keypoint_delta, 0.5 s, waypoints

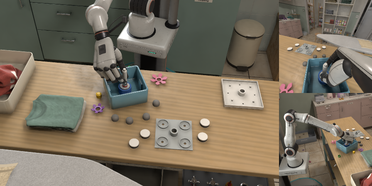R -54 995 1057, 46 88 -7, -15 0 -99, 6, tips 21 46 176, 23 85 179, 9 61 105, -14 57 94, -30 55 84. Camera 1087, 1 72 70, 100 -1 0

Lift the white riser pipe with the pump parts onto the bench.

R500480500499501494501501505t501516495i502482494m500499495r500500497l501501496
